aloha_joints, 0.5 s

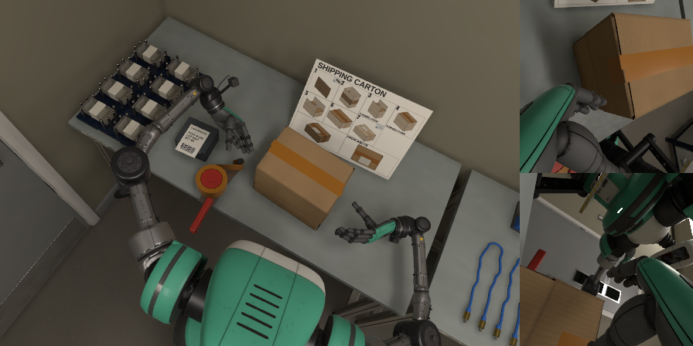R joints 54 48 -49 75 -24 101 5, 460 -139 981, 14 99 0, -98 14 14, 96, tips 15 -12 123, 21 106 124, 4 106 125, -13 107 121, -28 104 102. L joints 107 55 -103 65 -35 95 -155, 494 254 1040, -73 -63 -28, -59 36 72, 96, tips 15 13 123, 21 -104 125, 4 -106 125, -12 -107 121, -28 -104 102. Torso joints 230. Base. Camera -39 20 2122, 41 12 -91, 44 -90 8
[1.874, 0.968, -1.794, 1.133, -0.603, 1.654, -2.704, 1.00, 0.015, 0.013, 0.123, 0.021, -0.104, 0.125, 0.004, -0.106, 0.125, -0.012, -0.107, 0.121, -0.028, -0.104, 0.102, 0.938, 0.834, -0.860, 1.316, -0.418, 1.760, 0.084, 1.00, 0.015, -0.012, 0.123, 0.021, 0.106, 0.124, 0.004, 0.106, 0.125, -0.013, 0.107, 0.121, -0.028, 0.104, 0.102, 0.230, 0.000, 0.000, 0.000]

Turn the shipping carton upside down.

[1.879, 0.979, -1.793, 1.150, -0.604, 1.650, -2.699, 1.00, 0.015, 0.013, 0.123, 0.021, -0.105, 0.124, 0.004, -0.106, 0.125, -0.012, -0.106, 0.121, -0.028, -0.104, 0.102, 0.933, 0.842, -0.858, 1.330, -0.416, 1.755, 0.083, 1.00, 0.016, -0.013, 0.123, 0.021, 0.106, 0.124, 0.004, 0.106, 0.125, -0.012, 0.106, 0.122, -0.028, 0.104, 0.102, 0.230, 0.041, 0.000, 0.000]
